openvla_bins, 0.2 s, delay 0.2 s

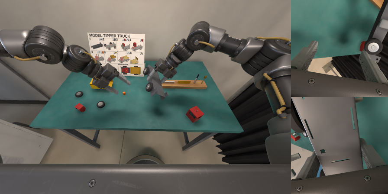R 51 -92 562, -57 57 60, 82 29 50, 70. L -120 -48 489, 63 42 66, 77 -47 -43, 82. Base. Head 0 52. Camera 532, 0 -62 -79

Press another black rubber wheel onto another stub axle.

128 127 128 102 154 156 138 104 135 140 125 109 143 189 128 128 128 128 128
